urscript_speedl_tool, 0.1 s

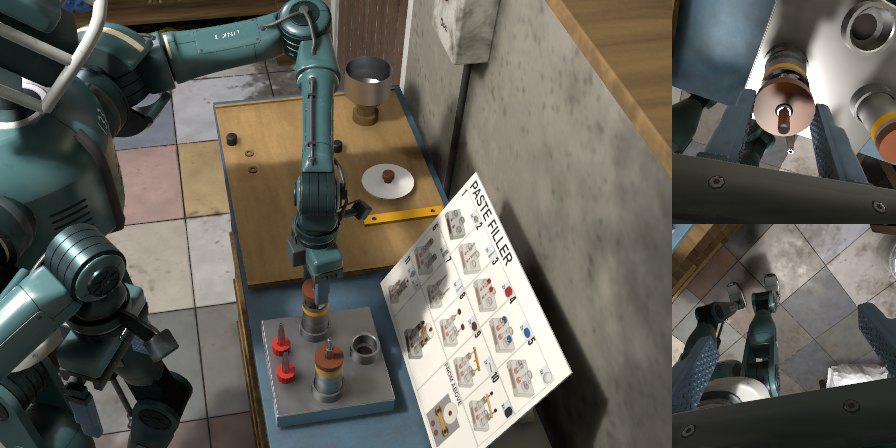R -227 838 567, 0 100 0, -30 0 -95, 110. L 0 1069 923, 0 100 1, 36 1 -93, 44. Base. Camera 1227, 2 71 71, 100 -3 0

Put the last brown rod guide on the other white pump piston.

speedl(in_tool([0.000, 0.000, 0.000, 0.00, 0.00, 0.00]), a=5) # right
rq_move(0) # right
speedl(in_tool([0.000, 0.000, 0.032, 0.00, 0.00, 0.00]), a=5) # left
rq_move(176) # left
set_base([0.000, 0.000, 0.00])
